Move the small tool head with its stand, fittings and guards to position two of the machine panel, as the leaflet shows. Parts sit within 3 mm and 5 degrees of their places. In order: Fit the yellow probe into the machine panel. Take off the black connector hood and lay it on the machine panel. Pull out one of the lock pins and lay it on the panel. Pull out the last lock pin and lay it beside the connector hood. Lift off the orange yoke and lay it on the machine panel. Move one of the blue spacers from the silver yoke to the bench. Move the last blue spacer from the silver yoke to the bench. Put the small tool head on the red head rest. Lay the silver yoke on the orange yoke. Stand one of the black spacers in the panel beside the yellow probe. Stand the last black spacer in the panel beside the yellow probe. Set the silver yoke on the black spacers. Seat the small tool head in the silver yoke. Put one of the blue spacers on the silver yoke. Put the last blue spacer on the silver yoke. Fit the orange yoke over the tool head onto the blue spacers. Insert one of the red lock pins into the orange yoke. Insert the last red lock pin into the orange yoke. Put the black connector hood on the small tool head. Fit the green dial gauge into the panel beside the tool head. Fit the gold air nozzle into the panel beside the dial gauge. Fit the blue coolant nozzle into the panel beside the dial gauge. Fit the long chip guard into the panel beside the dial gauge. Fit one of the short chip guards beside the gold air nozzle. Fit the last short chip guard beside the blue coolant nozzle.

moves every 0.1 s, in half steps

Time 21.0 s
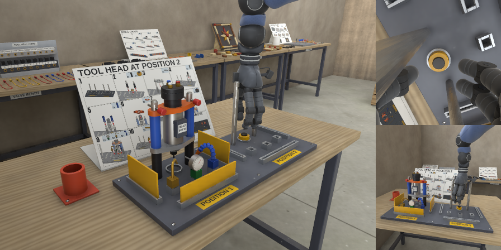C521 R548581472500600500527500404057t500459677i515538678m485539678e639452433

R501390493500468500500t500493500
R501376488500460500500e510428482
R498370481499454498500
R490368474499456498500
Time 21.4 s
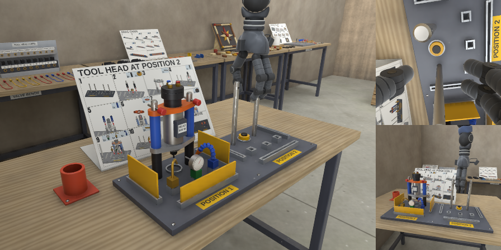C521 R548555470500600501554500416066t500455677i515543678m485543678e643437429

R479376463499462498500
R463388451499474498500e480438480
R445404437499488498500e463440481
R423422427e439430477
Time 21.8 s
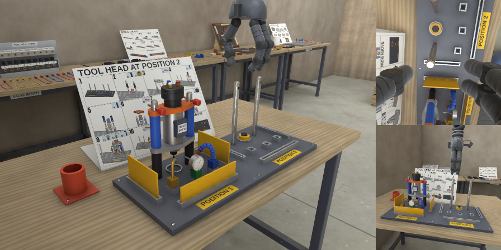C521 R539533460500600501566501425066t500455677i515543678m485543678e641423424

R408444423e423442480
R399462421e415466488
R397478421e414488495
R395492422e411498496
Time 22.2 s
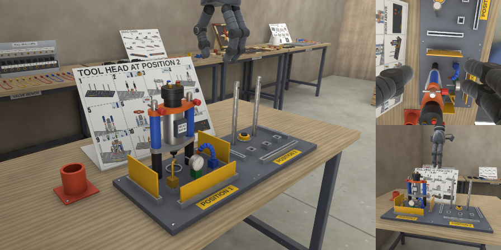C521 R518527444501600501566500425066t500455677i515543678m485543678e624413421

R396502420e408506495
R399512421e410512495
R404520423e411520496
R420524435e427522498
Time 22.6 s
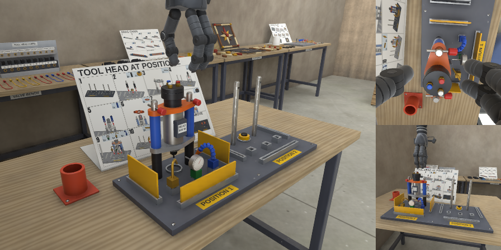C521 R497530428501600501566500425066t500455677i515543678m485543678e604414419

R441530447e443524499
R468538468e468528506
R489542485e485532511
R500546496e493534514
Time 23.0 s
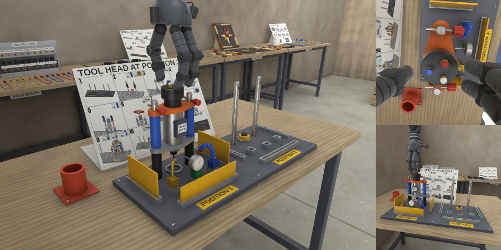C521 R492539423501600501566500425066t500455677i515543678m485543678e596419419

R499540498e494530511
R498524496
hold
hold
